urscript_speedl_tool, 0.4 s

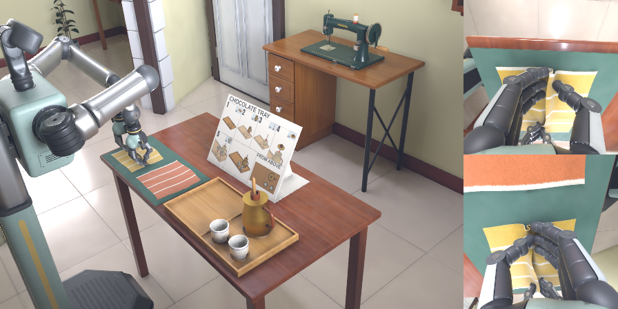R -479 1103 1739, 0 100 -1, -82 -1 -58, 0, tips 0 -18 142, 23 -6 144, 0 -5 144, -23 -6 144. L -562 1103 1862, 0 100 -1, 82 1 57, 8, tips 0 29 143, 23 4 144, 0 3 145, -23 4 145. Base. Camera 1883, -4 53 84, 100 8 0

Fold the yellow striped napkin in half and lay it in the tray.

speedl(in_tool([-0.001, -0.001, -0.001, 0.00, 0.00, 0.00]), a=5) # right
rq_move(255) # right
set_thumb([0.000, 0.003, -0.001]) # right
set_index([0.000, 0.000, 0.000]) # right
set_middle([0.000, 0.000, 0.000]) # right
set_ring([0.000, 0.000, 0.000]) # right
speedl(in_tool([0.000, 0.000, 0.000, 0.00, 0.00, 0.00]), a=5) # left
rq_move(255) # left
set_thumb([0.000, -0.027, -0.003]) # left
set_index([0.000, 0.010, -0.003]) # left
set_middle([0.000, 0.011, -0.003]) # left
set_ring([0.000, 0.011, -0.003]) # left
set_base([0.000, 0.000, 0.000])
